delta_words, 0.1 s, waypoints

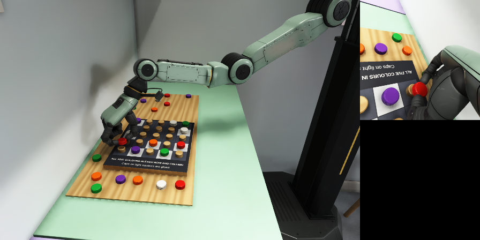R -196 476 698, 1 100 1, -79 1 -61, 13, tips 23 33 129, 23 78 130, 8 53 80, -13 50 71. Base. Camera 527, 0 48 88, 100 -1 0

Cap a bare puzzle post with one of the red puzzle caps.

R left 4 down 7 near 6 tipaway 0 close 3t500502499i501498499m500500500r500500500
